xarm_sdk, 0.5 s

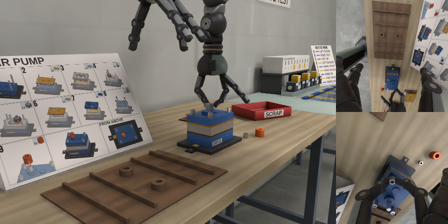R 477 -44 115, 0 1 -100, -82 -58 0, 9, tips 0 -13 146, 23 104 128, 0 13 145, -23 103 128. L 426 254 292, 0 0 -100, 100 0 0, 126, tips 0 76 145, 23 -103 129, 0 -74 147, -23 -103 129. Base. Camera -32 737 287, 65 -73 -21, -75 -66 -1
right.set_servo_cartesian([477.0, -43.7, 115.2, -180.0, 0.3, -54.9])
right.set_gripper_position(59)
right.move_thumb(0.0, -13.5, 145.6)
right.move_index(23.0, 103.9, 127.7)
right.move_middle(0.0, 13.0, 144.8)
right.move_ring(-23.0, 103.2, 128.4)
left.set_servo_cartesian([426.0, 253.8, 291.7, 179.9, 0.0, 89.8])
left.set_gripper_position(850)
left.move_thumb(0.0, 75.5, 145.0)
left.move_index(23.0, -102.6, 128.8)
left.move_middle(0.0, -74.1, 146.5)
left.move_ring(-23.0, -102.7, 129.1)
base.move(0.0, 0.0, 0.0)

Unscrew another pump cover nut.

right.set_servo_cartesian([475.8, -43.1, 115.9, -179.8, 0.1, 8.0])
right.set_gripper_position(0)
right.move_thumb(0.0, -8.9, 144.0)
right.move_index(23.0, 104.0, 127.6)
right.move_middle(0.0, 5.2, 141.7)
right.move_ring(-23.0, 103.3, 128.3)
left.set_servo_cartesian([426.0, 254.2, 292.0, 179.9, 0.1, 89.8])
left.move_thumb(0.0, 75.7, 144.9)
left.move_index(23.0, -102.7, 128.7)
left.move_ring(-23.0, -102.2, 129.2)
